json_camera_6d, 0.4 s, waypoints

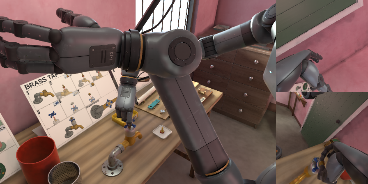R -33 109 833, -1 84 55, -22 53 -82, 5, tips 16 30 107, 25 58 109, 6 45 63, -13 42 57. L -156 -105 330, -86 -42 31, 49 -46 74, 96, tips 17 13 122, 29 -106 123, 6 -107 125, -18 -107 121. Base. Camera 721, 0 -84 -55
{"right": {"position": [-0.033, 0.109, 0.833], "rotation": [0.975, 0.132, -0.182, -0.224, 0.532, -0.816], "gripper": 0.005, "thumb": [0.016, 0.030, 0.107], "index": [0.025, 0.058, 0.109], "middle": [0.006, 0.045, 0.063], "ring": [-0.013, 0.042, 0.057]}, "left": {"position": [-0.156, -0.105, 0.330], "rotation": [0.164, -0.784, -0.598, 0.491, -0.461, 0.739], "gripper": 0.096, "thumb": [0.017, 0.013, 0.122], "index": [0.029, -0.106, 0.123], "middle": [0.006, -0.107, 0.125], "ring": [-0.018, -0.107, 0.121]}, "base": [0.000, 0.000, 0.000]}

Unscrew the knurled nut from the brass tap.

{"right": {"position": [-0.032, 0.112, 0.833], "rotation": [0.790, -0.329, 0.518, 0.614, 0.434, -0.660], "gripper": 0.000, "thumb": [0.019, 0.039, 0.104], "index": [0.024, 0.049, 0.104], "middle": [0.006, 0.045, 0.064], "ring": [-0.013, 0.042, 0.057]}, "left": {"position": [-0.158, -0.103, 0.330], "rotation": [0.163, -0.784, -0.599, 0.492, -0.462, 0.738], "gripper": 0.096, "thumb": [0.017, 0.013, 0.122], "index": [0.029, -0.106, 0.124], "middle": [0.006, -0.107, 0.125], "ring": [-0.018, -0.107, 0.121]}, "base": [0.000, 0.000, -0.001]}
